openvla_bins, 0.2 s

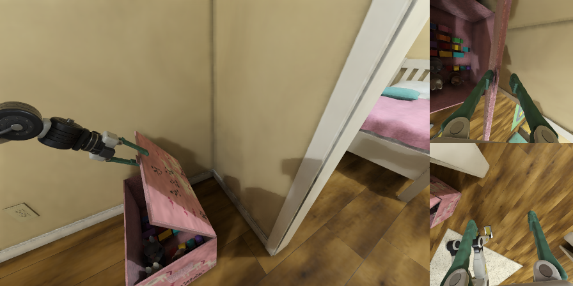R 479 141 240, 0 84 55, 96 15 -23, 124. L -315 62 609, 51 36 78, 65 -76 -7, 42. Camera 1055, 0 -84 -55

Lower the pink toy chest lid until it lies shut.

128 128 128 128 128 128 255 103 154 129 130 129 126 85
